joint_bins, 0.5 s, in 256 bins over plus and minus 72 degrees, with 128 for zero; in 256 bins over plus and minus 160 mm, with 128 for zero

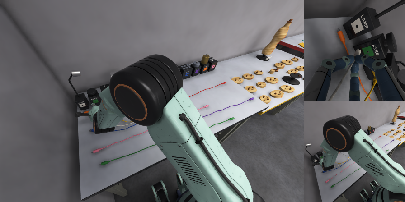R joints -35 32 109 34 -35 37, 568 333 44, 83 24 -50, 47 -78 40, 3, tips 0 -9 147, 8 6 148, -8 5 147. Torso joints 165. Base. Camera 53 181 593, 62 -24 -75, -37 -93 0

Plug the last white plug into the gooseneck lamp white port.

124 131 126 133 120 139 0 128 128 128 128 128 128 128 128 128 128 128 128 128
